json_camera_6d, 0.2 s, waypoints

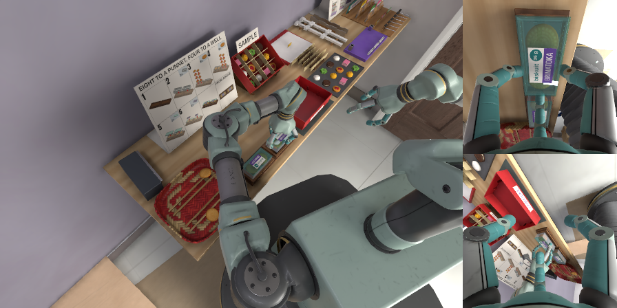R 460 -155 911, -36 16 92, -31 91 -28, 89, tips 0 -53 147, 45 26 147, -46 26 146. L 176 -56 1006, -4 53 85, 99 16 -5, 59, tips 0 41 147, 32 -18 146, -30 -17 146. Base. Camera 873, 5 -53 -85
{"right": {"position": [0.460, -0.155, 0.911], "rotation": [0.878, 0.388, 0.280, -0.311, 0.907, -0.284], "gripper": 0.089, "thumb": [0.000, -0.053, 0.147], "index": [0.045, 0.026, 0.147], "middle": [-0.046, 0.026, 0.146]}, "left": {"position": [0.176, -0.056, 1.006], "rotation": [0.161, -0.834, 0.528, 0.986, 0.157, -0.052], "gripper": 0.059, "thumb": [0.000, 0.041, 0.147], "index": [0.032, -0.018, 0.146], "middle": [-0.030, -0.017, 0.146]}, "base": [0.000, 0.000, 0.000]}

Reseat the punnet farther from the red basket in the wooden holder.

{"right": {"position": [0.460, -0.155, 0.912], "rotation": [0.878, 0.388, 0.280, -0.311, 0.907, -0.284], "gripper": 0.090, "thumb": [0.000, -0.053, 0.147], "index": [0.045, 0.027, 0.147], "middle": [-0.046, 0.027, 0.147]}, "left": {"position": [0.176, -0.055, 1.008], "rotation": [0.161, -0.834, 0.528, 0.986, 0.157, -0.053], "gripper": 0.044, "thumb": [0.000, 0.033, 0.145], "index": [0.021, -0.011, 0.142], "middle": [-0.020, -0.012, 0.143]}, "base": [0.000, 0.000, 0.000]}
